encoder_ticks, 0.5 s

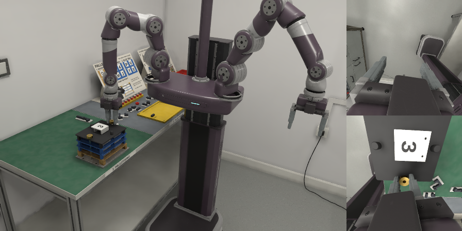R joints 38 10 55 113 8 2 -59, 245 -331 150, 1 0 -100, 23 -97 0, 27. L joints 72 24 -2 118 0 41 -72, 173 528 324, 0 0 -100, 0 -100 0, 94. Torso joints 847. Base. Camera 1266 546 817, -80 -42 -43, -48 88 4
2480,2164,2670,3331,2135,2073,1378,27,2862,2320,2021,3388,2048,2512,1233,94,847,0,0,2048

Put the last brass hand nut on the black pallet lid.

2478,2163,2682,3321,2141,2071,1373,0,2862,2321,2021,3388,2048,2512,1234,94,847,0,0,2048
